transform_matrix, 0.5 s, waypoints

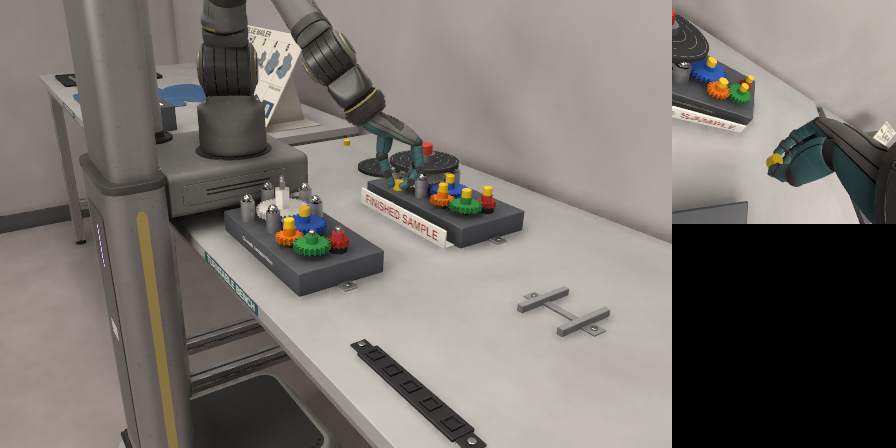R 174 -385 146, 0 0 -100, 81 -59 0, 8, tips 13 29 105, 18 52 106, 3 47 105. Base. Camera -381 -1094 457, 48 78 -40, 85 -53 0
matrix: 0.592 0.806 0.005 0.174 0.806 -0.592 -0.001 -0.385 0.002 0.005 -1.000 0.146; gripper: 0.008; thumb: 0.013 0.029 0.105; index: 0.018 0.052 0.106; middle: 0.003 0.047 0.105
base: 0.000 0.000 0.000

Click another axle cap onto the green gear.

matrix: 0.591 0.807 0.002 0.057 0.807 -0.591 0.003 -0.354 0.003 0.000 -1.000 0.130; gripper: 0.000; thumb: 0.016 0.044 0.100; index: 0.017 0.039 0.101; middle: 0.003 0.046 0.105
